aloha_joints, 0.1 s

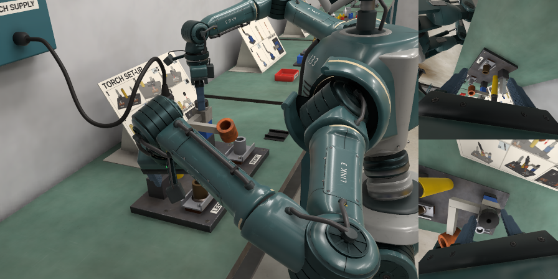R joints 115 26 -112 91 -68 80 30, 483 -108 1044, 0 0 -100, 48 -88 0, 54. L joints 134 108 -114 126 117 -89 -46, 303 338 1065, 18 -55 -82, 95 31 0, 89. Torso joints 408. Base. Camera -48 914 1460, 41 -81 -42, -91 -42 -7
[2.332, 1.888, -1.987, 2.194, 2.041, -1.546, -0.810, 0.81, 2.005, 0.462, -1.955, 1.592, -1.184, 1.398, 0.521, 0.49, 0.408, 0.000, 0.000, 0.000]

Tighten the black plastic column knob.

[2.332, 1.888, -1.987, 2.194, 2.042, -1.546, -0.810, 0.81, 1.965, 0.478, -1.898, 1.593, -1.226, 1.435, 0.089, 0.49, 0.409, 0.000, 0.000, 0.000]
